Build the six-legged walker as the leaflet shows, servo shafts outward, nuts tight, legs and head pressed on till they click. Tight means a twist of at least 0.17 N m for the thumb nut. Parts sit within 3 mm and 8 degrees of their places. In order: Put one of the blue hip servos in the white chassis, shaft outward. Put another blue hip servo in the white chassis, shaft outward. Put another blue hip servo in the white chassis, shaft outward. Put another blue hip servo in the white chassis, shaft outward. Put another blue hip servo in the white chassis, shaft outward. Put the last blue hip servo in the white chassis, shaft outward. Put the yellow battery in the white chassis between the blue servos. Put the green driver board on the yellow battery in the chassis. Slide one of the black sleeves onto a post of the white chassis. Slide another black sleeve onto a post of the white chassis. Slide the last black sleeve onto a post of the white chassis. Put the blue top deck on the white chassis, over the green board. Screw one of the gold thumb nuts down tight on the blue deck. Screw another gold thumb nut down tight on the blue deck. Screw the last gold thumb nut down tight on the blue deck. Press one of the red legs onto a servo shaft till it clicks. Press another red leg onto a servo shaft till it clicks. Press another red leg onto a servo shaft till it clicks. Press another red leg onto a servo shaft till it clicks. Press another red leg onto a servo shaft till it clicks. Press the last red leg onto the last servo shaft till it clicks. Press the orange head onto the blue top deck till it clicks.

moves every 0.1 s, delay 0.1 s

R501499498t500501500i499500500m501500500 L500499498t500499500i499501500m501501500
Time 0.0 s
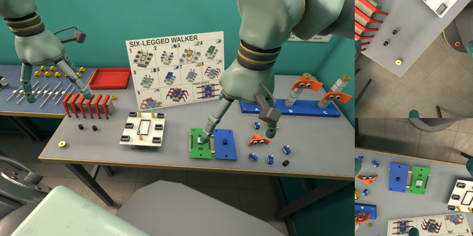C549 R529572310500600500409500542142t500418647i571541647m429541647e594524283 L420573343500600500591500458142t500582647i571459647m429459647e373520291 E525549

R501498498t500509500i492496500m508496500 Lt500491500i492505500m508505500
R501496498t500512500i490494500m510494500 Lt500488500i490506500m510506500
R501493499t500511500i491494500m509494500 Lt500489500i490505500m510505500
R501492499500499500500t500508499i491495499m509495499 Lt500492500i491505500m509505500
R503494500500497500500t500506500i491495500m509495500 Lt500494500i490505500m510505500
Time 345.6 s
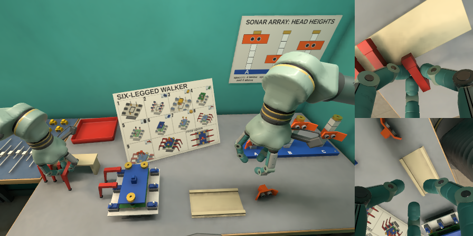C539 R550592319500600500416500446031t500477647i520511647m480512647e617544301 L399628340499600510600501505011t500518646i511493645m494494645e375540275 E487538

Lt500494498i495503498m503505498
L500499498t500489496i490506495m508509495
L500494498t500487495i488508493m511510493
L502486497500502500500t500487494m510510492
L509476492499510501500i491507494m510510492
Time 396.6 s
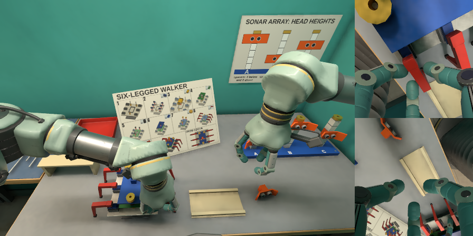C539 R550592319500600500416500446031t500477647i520511647m480512647e617544301 L486627308503599511492489599025t500523647i516491646m484490646e416552303 E487538

L500485499i501499500
L499482499i501499500m499500500e499486499
L499483498e499486499
L499488498
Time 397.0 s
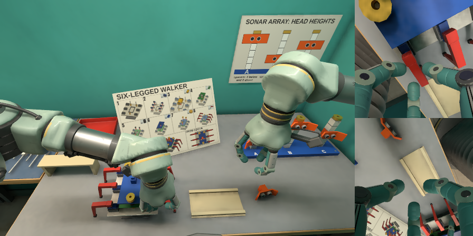C539 R550592319500600500416500446031t500477647i520511647m480512647e617544301 L486623308503599511492489599026t500521646i518490646m482490647e416548303 E487538

hold
hold
L499498499
hold
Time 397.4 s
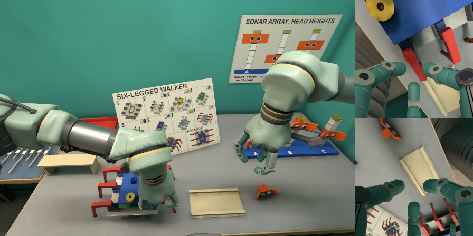C539 R550592319500600500416500446031t500477647i520511647m480512647e617544301 L486620308503599511492489599026t500521646i518489646m482490647e416546303 E487538

Lt500499500i499501500m501501500
L498499500499495500500t500495500i496502500m504503500
L495499500497489500500
L492500501496483499500t500495500i496502500m504502500
L490500502495479499500t500495500i496502500m505502500
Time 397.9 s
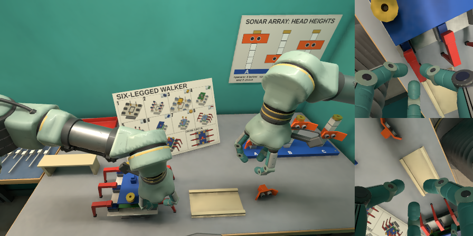C539 R549592319500600500416500446031t500477647i520511647m480512647e616544301 L485620309502600509482492598017t500516646i515491646m486492647e415547303 E487538

L490500502495478500500t500495500i496502500m505502500
L490500501494478501500t500495500i496503500m505503500
L491499501495479501500t500495500i496503500m505503500
L491499501495480501500t500495500i496503500m505503500
